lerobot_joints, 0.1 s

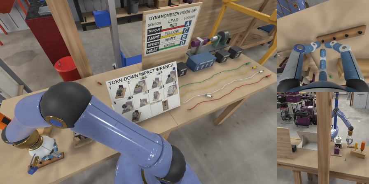R joints -51 40 9 94 -8 47 18, 330 424 60, 0 0 -100, 70 72 0, 14, tips 0 -16 146, 13 7 145, -13 7 145. Torso joints 592. Base. Camera 11 121 732, 59 -25 -77, -39 -92 0
{"j1.pos": -50.8, "j2.pos": 40.1, "j3.pos": 9.2, "j4.pos": 93.8, "j5.pos": -7.9, "j6.pos": 46.9, "j7.pos": 17.6, "grip.pos": 10, "thumb_x.pos": 0.0, "thumb_y.pos": -15.9, "thumb_z.pos": 145.6, "index_x.pos": 12.8, "index_y.pos": 6.8, "index_z.pos": 145.0, "middle_x.pos": -12.8, "middle_y.pos": 7.4, "middle_z.pos": 145.1, "t1.pos": 591.8, "forward.pos": 0.0, "left.pos": 0.0, "turn_left.pos": 0.0}

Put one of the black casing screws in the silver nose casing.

{"j1.pos": -50.9, "j2.pos": 40.6, "j3.pos": 9.1, "j4.pos": 93.8, "j5.pos": -8.0, "j6.pos": 46.3, "j7.pos": 17.7, "grip.pos": 13, "thumb_x.pos": 0.0, "thumb_y.pos": -17.5, "thumb_z.pos": 146.3, "index_x.pos": 15.2, "index_y.pos": 8.1, "index_z.pos": 145.9, "middle_x.pos": -15.0, "middle_y.pos": 8.9, "middle_z.pos": 146.2, "t1.pos": 591.8, "forward.pos": 0.0, "left.pos": -0.1, "turn_left.pos": 0.0}
